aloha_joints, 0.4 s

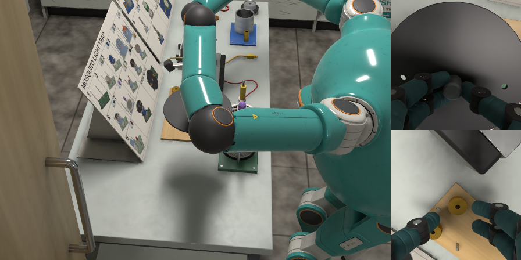R joints 113 54 -87 94 98 -79 -85, 532 -114 64, 0 0 -100, -85 52 0, 34, tips 0 -26 145, 12 25 147, -12 25 146. L joints 123 74 -70 115 -67 98 3, 423 171 237, 0 0 -100, 35 -94 0, 8, tips 0 12 145, 12 -14 146, -12 -12 146. Torso joints 406. Base. Camera 102 1163 1140, 23 -68 -69, -95 -32 1
[2.146, 1.284, -1.225, 2.014, -1.165, 1.707, 0.045, 0.07, 0.000, 0.012, 0.145, 0.012, -0.014, 0.146, -0.012, -0.012, 0.146, 1.980, 0.938, -1.525, 1.634, 1.705, -1.376, -1.485, 0.27, 0.000, -0.026, 0.145, 0.012, 0.025, 0.147, -0.012, 0.025, 0.146, 0.406, 0.000, 0.000, 0.000]

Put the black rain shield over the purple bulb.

[2.271, 1.135, -1.191, 2.105, -1.039, 1.686, 0.246, 0.00, 0.000, -0.009, 0.134, 0.012, 0.004, 0.138, -0.012, 0.003, 0.139, 1.979, 0.938, -1.525, 1.634, 1.704, -1.376, -1.485, 0.27, 0.000, -0.026, 0.145, 0.012, 0.025, 0.147, -0.012, 0.025, 0.146, 0.406, 0.000, 0.000, 0.000]
